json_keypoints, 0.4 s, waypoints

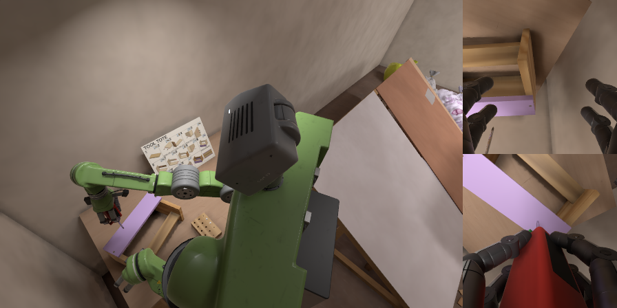R 573 82 341, 1 5 -100, -66 75 3, 18, tips 21 -16 144, 18 19 146, -18 16 145, -18 -16 145. L 407 200 241, 45 0 -89, 6 100 3, 103, tips 19 59 147, 18 -60 147, -18 -60 147, -18 59 147. Base. Camera 3 279 1158, 25 -63 -74, -92 -40 3
{"right": {"points": [571.5, 76.4, 460.9, 585.6, 67.7, 340.6, 560.4, 96.4, 341.6], "thumb": [21.4, -15.6, 144.3], "index": [18.4, 18.5, 145.9], "middle": [-18.4, 15.6, 145.1], "ring": [-18.4, -16.4, 145.4]}, "left": {"points": [352.1, 199.8, 347.6, 410.1, 261.7, 242.6, 403.0, 138.5, 238.7], "thumb": [18.7, 59.3, 147.1], "index": [18.4, -60.1, 146.7], "middle": [-18.4, -60.0, 146.8], "ring": [-18.4, 59.2, 147.0]}, "base": [0.0, 0.0, 0.000]}

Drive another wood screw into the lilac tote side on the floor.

{"right": {"points": [573.7, 30.8, 453.4, 580.3, 23.9, 333.2, 574.2, 46.4, 333.9], "thumb": [18.0, 17.2, 124.5], "index": [20.4, -31.4, 109.9], "middle": [-18.4, -30.3, 111.0], "ring": [-18.4, 30.6, 111.2]}, "left": {"points": [352.7, 200.0, 347.0, 410.7, 261.8, 242.0, 403.6, 138.6, 238.1], "thumb": [18.7, 59.4, 147.1], "index": [18.4, -60.3, 146.7], "middle": [-18.4, -60.0, 146.9], "ring": [-18.4, 59.3, 146.9]}, "base": [0.1, 0.2, 0.000]}
